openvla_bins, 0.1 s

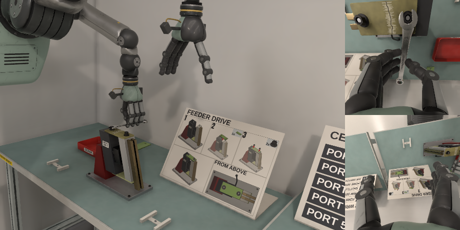R 39 -115 858, -6 96 28, -71 -24 66, 126, tips 0 -75 145, 23 74 147, 0 74 147, -23 74 147. L -162 27 1224, -2 97 24, -68 -19 70, 8, tips 0 14 145, 23 -10 146, 0 -12 146, -23 -12 146. Base. Camera 598, 6 -96 -28

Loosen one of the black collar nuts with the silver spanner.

128 128 128 128 128 128 255 128 128 128 128 128 128 128 128 128 128 128 128 128 128 129 128 125 127 0 128 128 128 128 128 128 128 128 128 128 128 128 128 128 128
